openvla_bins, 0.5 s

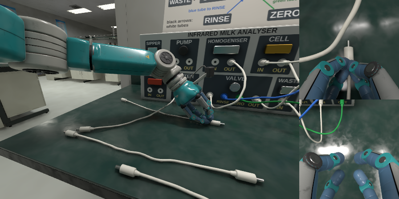R 469 -81 117, 18 60 78, 49 63 -60, 22, tips 0 -18 123, 18 0 123, 0 18 123, -18 0 123. L 174 56 370, 65 76 -5, 15 -20 -97, 0, tips 0 3 122, 7 0 124, 0 -9 122, -9 0 123. Base. Head 19 19. Camera 192, 0 -95 -33

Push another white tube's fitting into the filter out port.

128 128 128 128 128 128 46 128 128 128 128 128 128 128 128 128 128 128 128 125 124 124 128 128 127 0 128 126 126 125 128 122 128 131 123 131 128 123 128 128 128 128 128
